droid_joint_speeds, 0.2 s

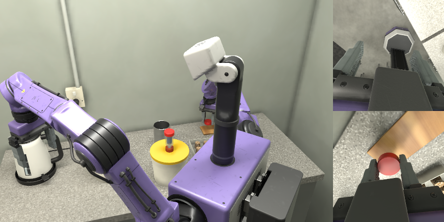R joints 129 43 -31 65 19 -61 43, 419 -680 62, 0 0 -100, -98 -20 0, 42. L joints 160 13 13 74 18 -109 43, 525 263 417, 0 0 -100, 0 -100 0, 94. Torso joints 798. Base. Camera -204 652 977, 48 -72 -50, -83 -55 -2

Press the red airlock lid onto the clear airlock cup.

[0.45, -0.30, -0.19, 0.29, 0.00, -0.16, 0.10, 0.66, -0.01, 0.00, 0.00, -0.01, 0.00, 0.00, 0.00, 0.00, 0.000, 0.000, 0.000, 0.00]
